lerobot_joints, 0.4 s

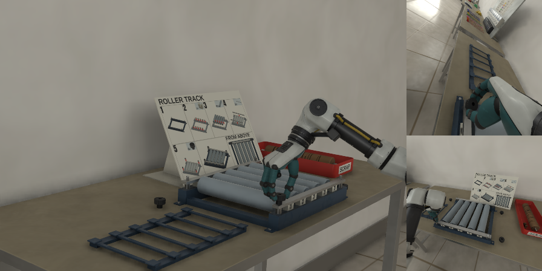R joints 22 19 98 47 -92 -42, 503 -250 90, 0 0 -100, 62 79 0, 22, tips 16 28 124, 20 66 126, 5 64 125, -10 43 56, -22 42 51. Torso joints 428. Base. Camera 90 1221 532, 39 -90 -19, -91 -40 5
{"j1.pos": 21.6, "j2.pos": 19.0, "j3.pos": 97.7, "j4.pos": 47.4, "j5.pos": -92.0, "j6.pos": -41.5, "grip.pos": 23, "thumb_x.pos": 15.7, "thumb_y.pos": 28.1, "thumb_z.pos": 123.7, "index_x.pos": 20.5, "index_y.pos": 66.3, "index_z.pos": 125.6, "middle_x.pos": 5.0, "middle_y.pos": 64.0, "middle_z.pos": 125.0, "ring_x.pos": -10.0, "ring_y.pos": 42.6, "ring_z.pos": 55.8, "little_x.pos": -21.7, "little_y.pos": 41.8, "little_z.pos": 50.6, "t1.pos": 428.0, "forward.pos": 0.0, "left.pos": 0.0, "turn_left.pos": 0.0}

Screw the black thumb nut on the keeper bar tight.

{"j1.pos": 18.4, "j2.pos": 17.3, "j3.pos": 102.0, "j4.pos": 39.6, "j5.pos": -88.1, "j6.pos": -30.7, "grip.pos": 6, "thumb_x.pos": 20.6, "thumb_y.pos": 71.4, "thumb_z.pos": 100.7, "index_x.pos": 20.0, "index_y.pos": 37.6, "index_z.pos": 113.6, "middle_x.pos": 5.2, "middle_y.pos": 41.9, "middle_z.pos": 113.6, "ring_x.pos": -9.9, "ring_y.pos": 43.1, "ring_z.pos": 54.9, "little_x.pos": -21.4, "little_y.pos": 41.7, "little_z.pos": 50.5, "t1.pos": 428.0, "forward.pos": -0.1, "left.pos": 0.0, "turn_left.pos": 0.0}
